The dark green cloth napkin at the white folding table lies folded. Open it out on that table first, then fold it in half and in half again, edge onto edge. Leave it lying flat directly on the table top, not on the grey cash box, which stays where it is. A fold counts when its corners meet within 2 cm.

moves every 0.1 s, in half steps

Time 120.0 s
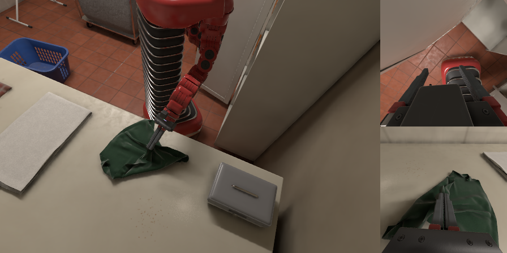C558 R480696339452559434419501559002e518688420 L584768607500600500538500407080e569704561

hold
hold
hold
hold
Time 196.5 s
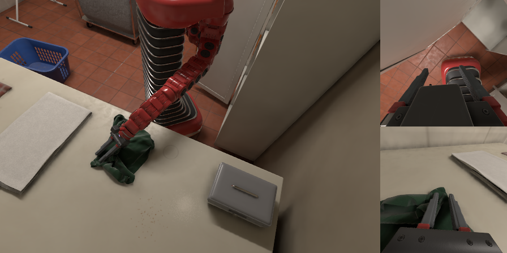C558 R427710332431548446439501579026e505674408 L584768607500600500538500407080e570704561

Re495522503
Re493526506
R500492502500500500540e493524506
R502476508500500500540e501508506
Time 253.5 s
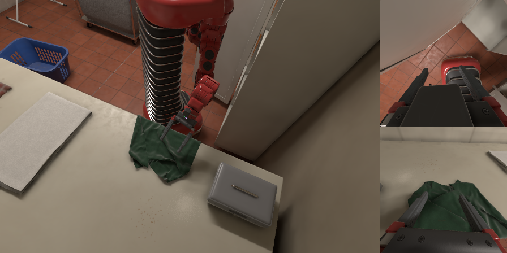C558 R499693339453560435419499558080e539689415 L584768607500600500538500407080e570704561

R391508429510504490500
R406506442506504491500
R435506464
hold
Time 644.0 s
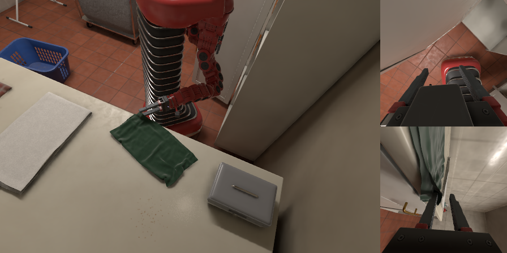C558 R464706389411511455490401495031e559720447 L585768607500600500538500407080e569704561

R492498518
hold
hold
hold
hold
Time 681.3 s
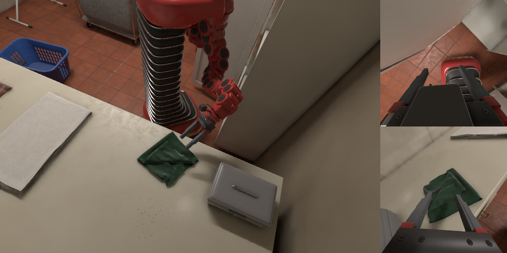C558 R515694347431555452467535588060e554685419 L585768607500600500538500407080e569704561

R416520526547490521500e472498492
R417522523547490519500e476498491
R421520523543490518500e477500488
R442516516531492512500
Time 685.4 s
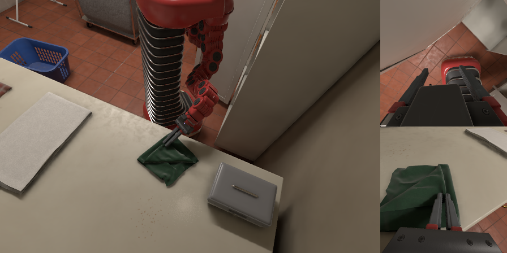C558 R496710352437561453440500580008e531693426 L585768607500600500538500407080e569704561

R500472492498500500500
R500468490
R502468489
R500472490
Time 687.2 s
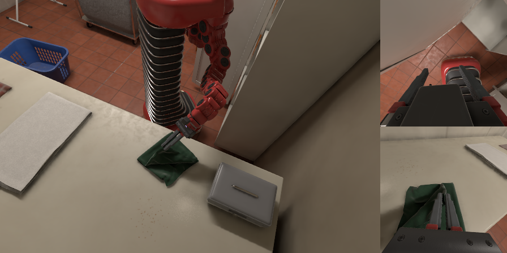C558 R495696340433559454441495580008e549678413 L585768607500600500538500407080e569704561

R505472427508484519500
R506486423508482521500
R506498423506478521500
R508508423506476521500
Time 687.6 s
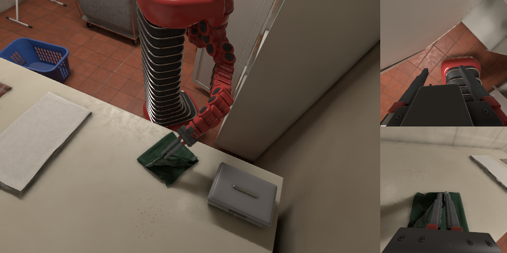C558 R496693328431554452435484575008e556671406 L585768607500600500538500407080e569704561

R507518425506474519500
R508532429505480515500
R507540435504484509500
R507544443503490505500
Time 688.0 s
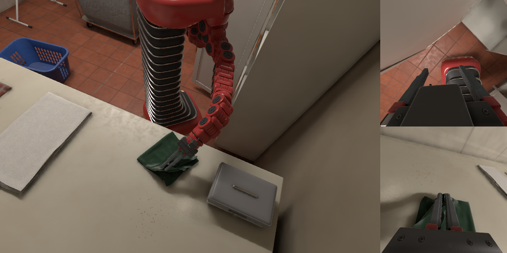C558 R497696318431550447430476568008e556669401 L585768607500600500538500407080e569704561

R506540452503492504500
R503526467
hold
R499504494
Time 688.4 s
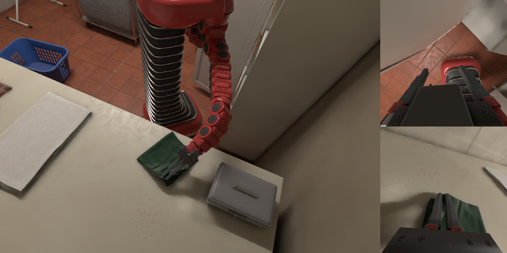C558 R498703310432549446429473565008e554669397 L584768607500600500538500408080e569704561

hold
R500498500
hold
R498498500
hold
R498498500
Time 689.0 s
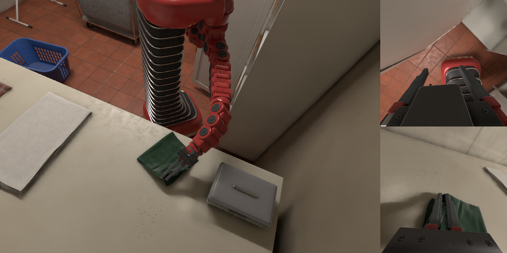C558 R498703310432549445428473564008e554668397 L585768607500600500538500407080e569704561

R500506498500500498500
R501516496497500496500
R501522494
R501526494497500495500
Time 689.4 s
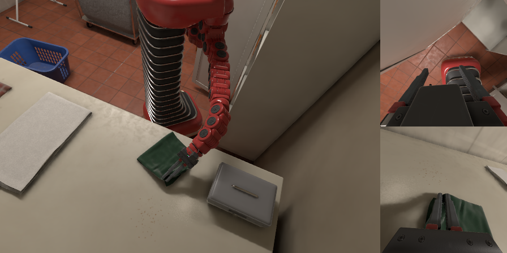C558 R498705309433550445428475565008e553669396 L585768607500600500538500407080e569704561

hold
hold
R498504500
hold
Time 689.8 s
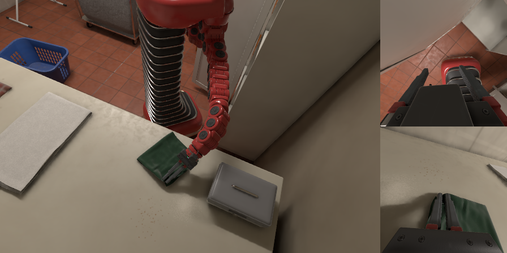C558 R499707309434550445428476565008e552670396 L585768607500600500538500407080e569704561

R498500500500498500500
hold
hold
hold
R498498502500500500522
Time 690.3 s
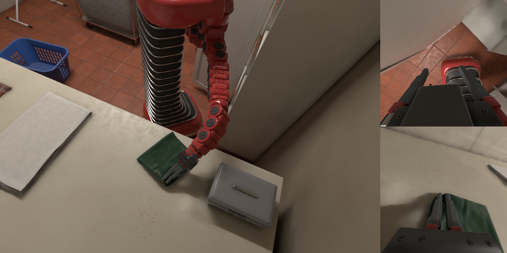C558 R499707308434550444427476564008e552670396 L585768607500600500538500407080e569704561

hold
hold
hold
hold
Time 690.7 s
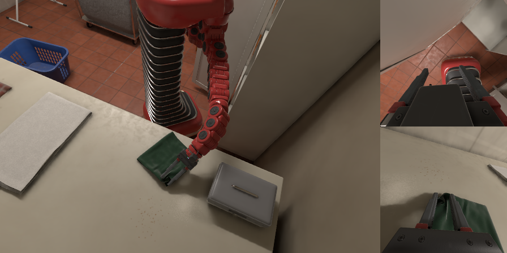C558 R499707308434550444427476564030e552670396 L585768607500600500538500407080e569704561

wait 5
R498496502
hold
hold
hold
R504500497493502497500
R509504492486502493500
R512506489482502492500
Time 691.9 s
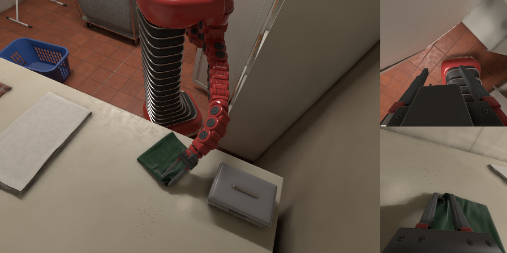C558 R499707308434550444427477565030e552671396 L585768607500600500538500407080e569704561

R514506487480502490500
R517504484479502488500
R517502484481502486500
R519502484480500484500
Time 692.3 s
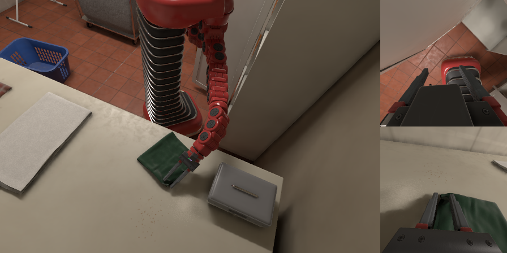C558 R502709306436547439427490568030e553675397 L585768607500600500538500407080e569704561

R519502486483500485500
R514502489487500488500
hold
hold
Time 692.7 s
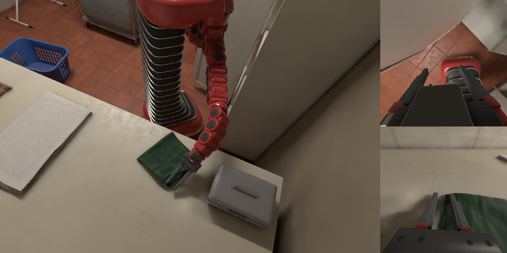C558 R505709303439547436427500568030e553676397 L585768607500600500538500407080e569704561

hold
hold
R499480504500490498540e492518512
R502458508500480498540e483528524
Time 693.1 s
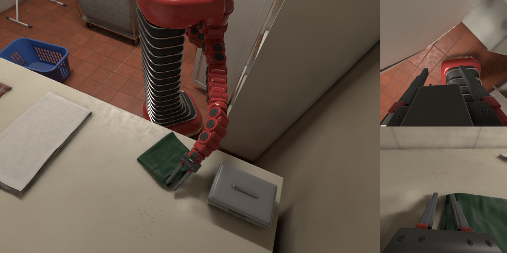C558 R505709303440547435427500568030e552677397 L585768607500600500538500407080e569704561

R510440520502474500540e477536537
R523438542502476500540e483536546
R542442563504480499534e489536553
R554454581505486497500
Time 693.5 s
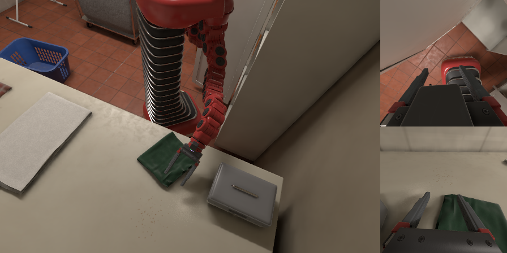C558 R507701308449549429419501559070e549683404 L584768607500600500538500407080e569704561

R557464586507490496500
R554472581507492496500
R541482567507496496500
R525490544
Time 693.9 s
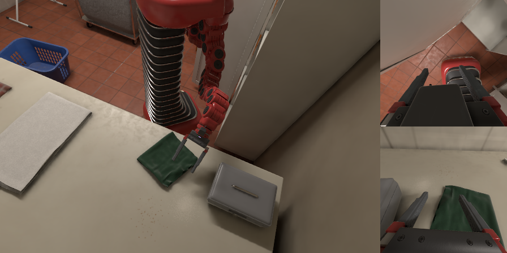C558 R516696322454552428416501554080e547688411 L585768607500600500538500407080e569704561

hold
R504494507502500500500
hold
R498498502
hold
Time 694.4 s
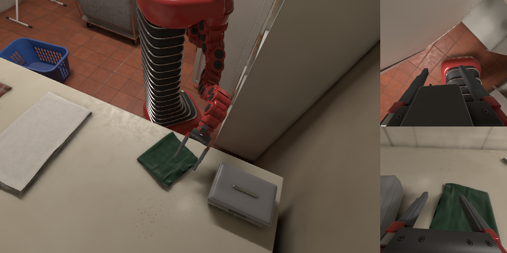C558 R517696323454553429416500554080e547688412 L585768607500600500538500407080e569704561

R498496502497504495500
R499494504488510484500
R501492506480518474500
R501490506475524466500
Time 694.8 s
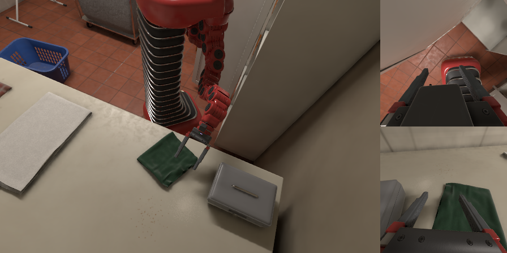C558 R518695324454552428419510558080e547688413 L585768607500600500538500407080e569704561

R501490506472526465500
R501490506472526463500
R501492506472526463500
R503490505470526463500
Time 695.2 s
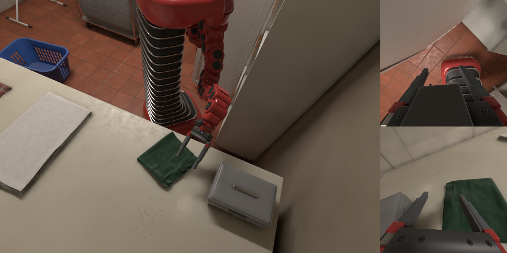C558 R518694324454550427432534565080e547690413 L585768607500600500538500407080e569704561

R503490505470526463500
R501490506470526463500
R501490506470526463500
R501490506472526463500
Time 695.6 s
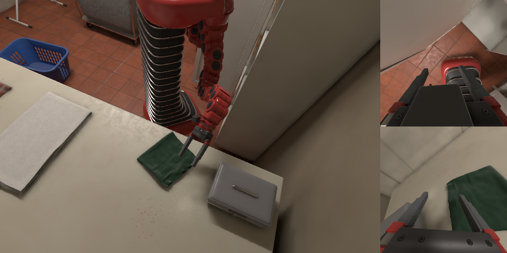C558 R519693325453547425448553567080e548691414 L585768607500600500538500407080e569704561

R503490505472526463500
R501492506472526463500
R501492506470526463500e518512500
R499492506469526461500e517514505
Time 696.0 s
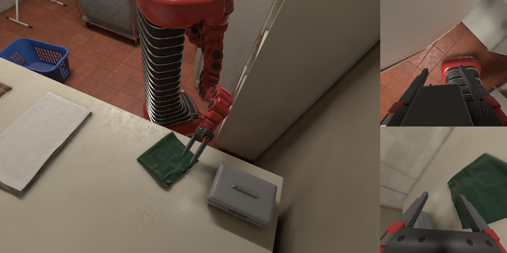C558 R520691326452545425472573562080e550693414 L585768607500600500538500407080e569704561

R501494504469524461500e515514503
R501494504469522461500
R501494504469520461500
R501494504467518462500
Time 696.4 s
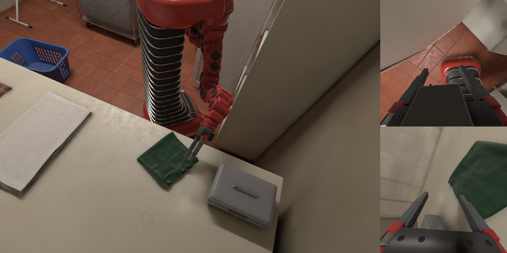C558 R520691326452542423495586551080e552695415 L585768607500600500538500407080e569704561

R503494504467518460500
R502496502467518460500
R500496502467518460500
R500498502467518462500
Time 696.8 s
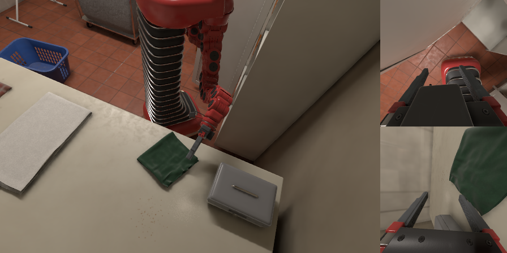C558 R521690327453539421515592536080e552697416 L585768607500600500538500407080e569704561

R500500502469518461500
R498500502469518461500
R498502502469518461500
R500502502467520460500
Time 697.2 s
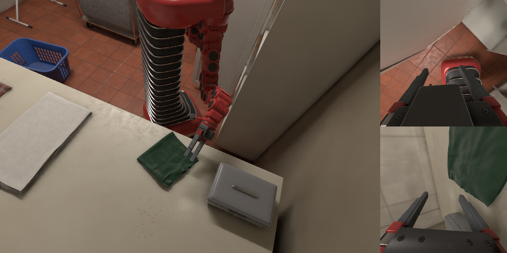C558 R521691327452535419539591516080e554700418 L585768607500600500538500407080e569704561

R500500502467520460500
R500500502467518460500e520516508
R500500502469516459500
R498504502469514459500
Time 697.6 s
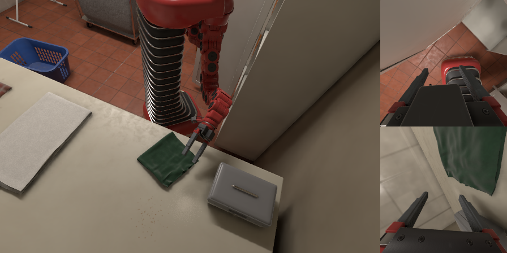C558 R522691327452531418558581497080e556703419 L585768607500600500538500407080e569704561

R500506502469514458500
R498506500469512458500
R500506500469512458500
R498508500469512459500
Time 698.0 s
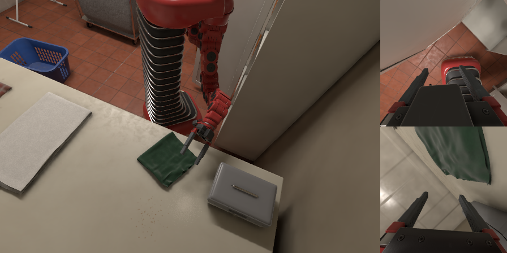C558 R522692327452528417574565480080e557705421 L585768607500600500538500407080e569704561

R500510502469512458500
R500510502469512458500
R498508500469512458500
R498506500469512458500
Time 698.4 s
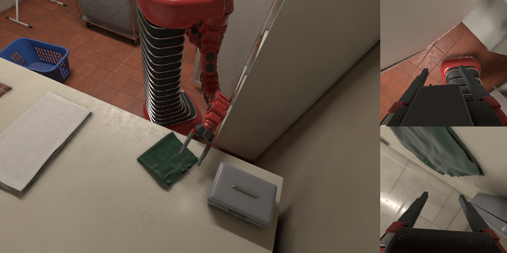C558 R522694327453525416583546467080e559708423 L585768607500600500538500407080e569704561

R498508500469512458500
R498508500469512458500
R500506500474510463500
R500504500483506475500
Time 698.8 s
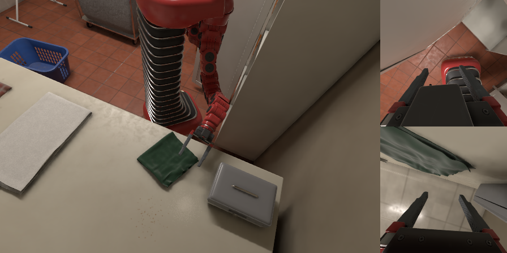C558 R522695327453522415588518456080e560710424 L585768607500600500538500407080e569704561

R498502502
hold
hold
hold
R494496501497514496500
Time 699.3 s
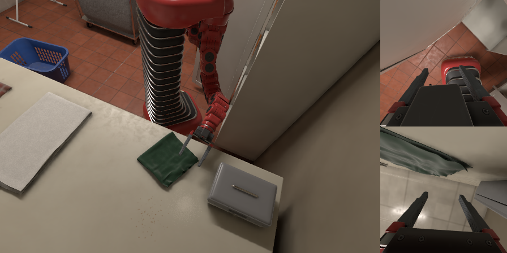C558 R522696327453521414588514455080e560710425 L585768607500600500538500407080e569704561

R493492504494526493500
R491490504492536489500
R489486506489542488500
R489486508489544488500
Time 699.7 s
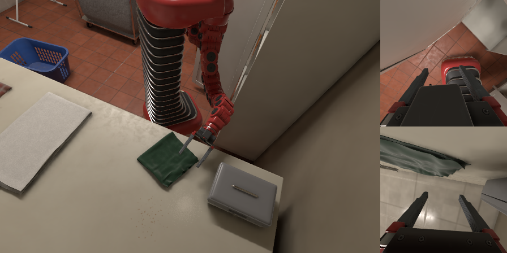C558 R521695327441521422581509442080e564708422 L585768607500600500538500407080e569704561

R489490508490544490500
R488492511490544490500
R489492508488544490500
R489496508490544490500
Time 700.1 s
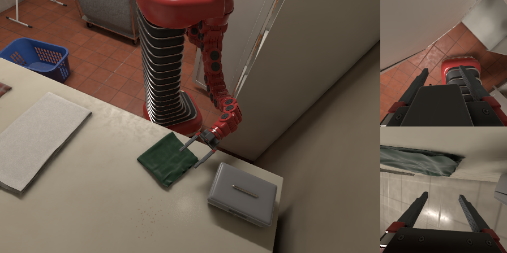C558 R520695328426520436565501424080e569703416 L585768607500600500538500407080e570704561

R492494510490542490500
R493496508492532493500
R497496507
hold
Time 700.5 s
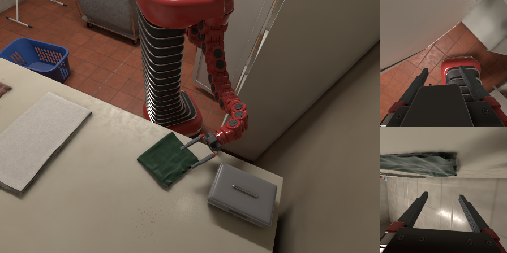C558 R519694329416520450550495413080e574696410 L585768607500600500538500407080e569704561

hold
hold
hold
R509496504502486500500
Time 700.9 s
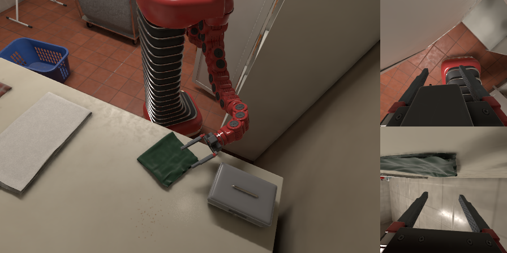C558 R519694329415520451549495413080e575695409 L585768607500600500538500407080e569704561

R519496510504470501500
R528498517507458503500
R530502518507454505500e484562569
R530508516506452507500
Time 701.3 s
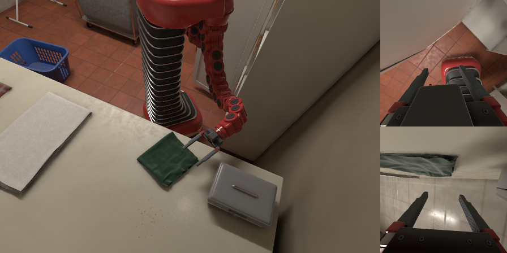C558 R523694330425522437564497423080e572703417 L585768607500600500538500407080e569704561

R525518513502454510500
R519532510500454510500
R514538507499456513500
R507530505498468509500
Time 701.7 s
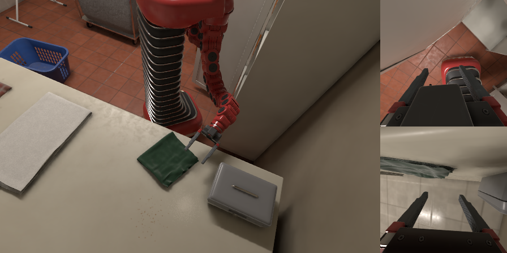C558 R527698332442520421581501441080e569712427 L585768607500600500538500407080e569704561

hold
R498506502498492502500
hold
hold
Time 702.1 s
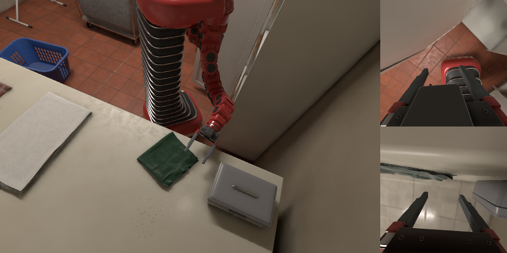C558 R528700332448518417585503447080e567715430 L585768607500600500538500407080e569704561

hold
R493488497511496512460
R491478494521494522460
R486466493531492532460
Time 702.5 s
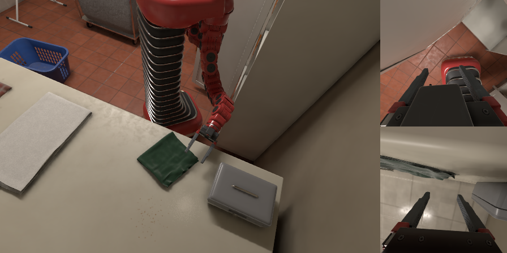C558 R528699332448519417586509449071e566714430 L585768607500600500538500407080e569704561

R484464493534490536460
R484464493536490537466
R486466493537488539500e494460471
R489474494537488539500
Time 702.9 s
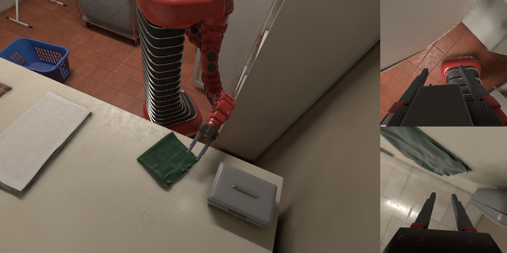C558 R525694330448525418583538459033e564709425 L585768607500600500538500407080e569704561

R491478496537488539500
R493482497535486540500
R494488499535486540500
R494494501533484540500
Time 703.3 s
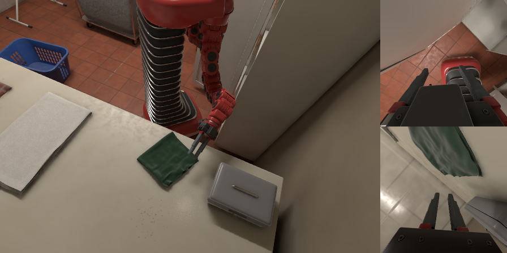C558 R525691330448529419576558472022e563705422 L585768607500600500538500407080e569704561

R496494501533484540500
R498496500533484540500
R496494501533484540500
R496496501534484538500
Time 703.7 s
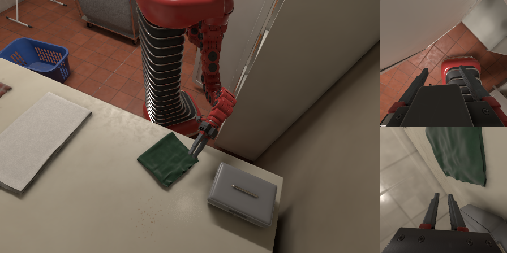C558 R524691330449532420563577490022e561703420 L585768607500600500538500407080e569704561

R496496501533484538500
R496496501533484540500
R498498500533484540500
R496498503533484540500
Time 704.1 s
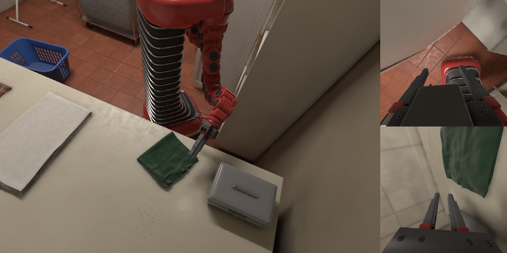C558 R524691330448535422544589512022e560701419 L585768607500600500538500407080e569704561

R498500502533484540500
R496500503533484540500
R498500502533484540500
R498500502533484540500
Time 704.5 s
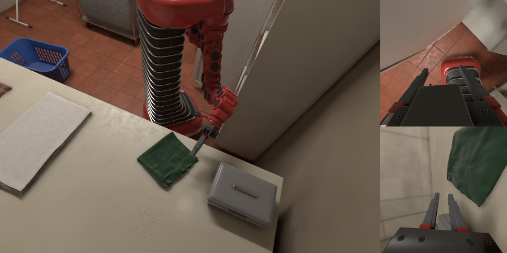C558 R524691330447538424522593531022e559699418 L585768607500600500538500407080e569704561

R501502504535484540500e507490494
R499502504535484540500
R501504506534484538500
R501504506534482538500
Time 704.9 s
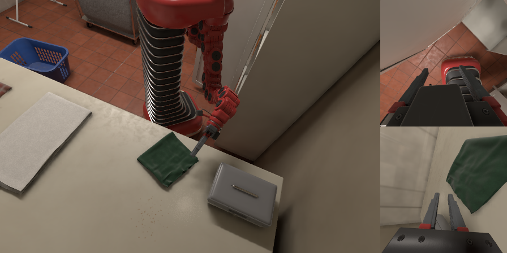C558 R525692330445540427500588548022e560698417 L585768607500600500538500407080e569704561

R503506505536480535500
R505508505538478533500
R506508507538478533500
R506510507538478533500
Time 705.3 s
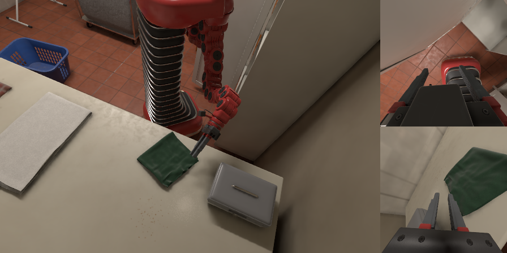C558 R526693331446545429479575563022e559696416 L585768607500600500538500407080e569704561

R506510509538480533500
R506512509538480533500
R508512509537480531500
R508512509537480531500
